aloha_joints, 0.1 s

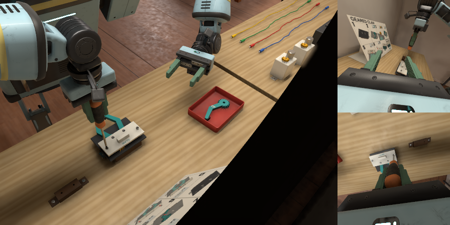R joints 142 11 -106 109 -69 72 87, 385 11 204, 0 0 -100, 8 -100 0, 29. L joints -7 115 -17 123 -127 -58 15, 394 271 200, 42 -91 0, -91 -42 0, 66. Torso joints 406. Base. Camera 838 -115 688, -53 42 -74, 60 80 2
[-0.115, 2.013, -0.293, 2.154, -2.219, -1.007, 0.257, 0.60, 2.486, 0.186, -1.851, 1.909, -1.202, 1.265, 1.525, 0.26, 0.406, 0.000, 0.000, 0.000]

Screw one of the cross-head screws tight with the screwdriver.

[-0.117, 2.013, -0.291, 2.153, -2.220, -1.007, 0.258, 0.60, 2.508, 0.173, -1.879, 1.910, -1.185, 1.235, 1.790, 0.00, 0.406, 0.000, 0.000, 0.000]
